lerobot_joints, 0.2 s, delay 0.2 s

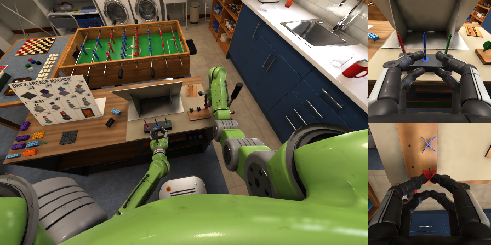R joints 8 32 8 67 130 134 120, 603 -277 855, 0 -1 -100, 100 2 0, 3, tips 19 -10 147, 18 9 147, -18 6 146, -18 -6 146. L joints -42 -35 10 113 102 54 -33, 443 88 871, 94 2 -34, 2 -100 0, 20, tips 18 18 146, 18 -18 147, -18 -18 147, -18 18 147. Torso joints 720. Base. Camera 98 -11 1550, 49 -8 -87, -16 -99 0
{"right_j1.pos": 8.5, "right_j2.pos": 31.8, "right_j3.pos": 7.7, "right_j4.pos": 66.7, "right_j5.pos": 129.8, "right_j6.pos": 134.3, "right_j7.pos": 120.3, "right_grip.pos": 2, "right_thumb_x.pos": 18.6, "right_thumb_y.pos": -10.0, "right_thumb_z.pos": 146.5, "right_index_x.pos": 18.4, "right_index_y.pos": 9.0, "right_index_z.pos": 146.6, "right_middle_x.pos": -18.4, "right_middle_y.pos": 5.5, "right_middle_z.pos": 145.9, "right_ring_x.pos": -18.4, "right_ring_y.pos": -6.1, "right_ring_z.pos": 145.5, "left_j1.pos": -42.4, "left_j2.pos": -35.1, "left_j3.pos": 10.4, "left_j4.pos": 113.5, "left_j5.pos": 102.4, "left_j6.pos": 54.4, "left_j7.pos": -32.6, "left_grip.pos": 16, "left_thumb_x.pos": 18.1, "left_thumb_y.pos": 17.9, "left_thumb_z.pos": 146.3, "left_index_x.pos": 18.4, "left_index_y.pos": -18.0, "left_index_z.pos": 146.7, "left_middle_x.pos": -18.4, "left_middle_y.pos": -17.6, "left_middle_z.pos": 146.5, "left_ring_x.pos": -18.4, "left_ring_y.pos": 17.5, "left_ring_z.pos": 146.6, "t1.pos": 720.4, "forward.pos": 0.0, "left.pos": 0.0, "turn_left.pos": 0.0}

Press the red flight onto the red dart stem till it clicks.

{"right_j1.pos": 8.5, "right_j2.pos": 31.9, "right_j3.pos": 8.4, "right_j4.pos": 66.7, "right_j5.pos": 128.6, "right_j6.pos": 136.0, "right_j7.pos": 119.1, "right_grip.pos": 0, "right_thumb_x.pos": 18.6, "right_thumb_y.pos": -1.8, "right_thumb_z.pos": 142.6, "right_index_x.pos": 18.4, "right_index_y.pos": -3.4, "right_index_z.pos": 141.4, "right_middle_x.pos": -18.4, "right_middle_y.pos": -4.3, "right_middle_z.pos": 141.2, "right_ring_x.pos": -18.4, "right_ring_y.pos": 3.9, "right_ring_z.pos": 141.5, "left_j1.pos": -42.4, "left_j2.pos": -35.1, "left_j3.pos": 10.4, "left_j4.pos": 113.5, "left_j5.pos": 102.4, "left_j6.pos": 54.4, "left_j7.pos": -32.6, "left_grip.pos": 16, "left_thumb_x.pos": 18.1, "left_thumb_y.pos": 18.0, "left_thumb_z.pos": 146.3, "left_index_x.pos": 18.4, "left_index_y.pos": -17.8, "left_index_z.pos": 146.5, "left_middle_x.pos": -18.4, "left_middle_y.pos": -17.9, "left_middle_z.pos": 146.6, "left_ring_x.pos": -18.4, "left_ring_y.pos": 17.2, "left_ring_z.pos": 145.9, "t1.pos": 720.4, "forward.pos": 0.0, "left.pos": 0.1, "turn_left.pos": 0.0}
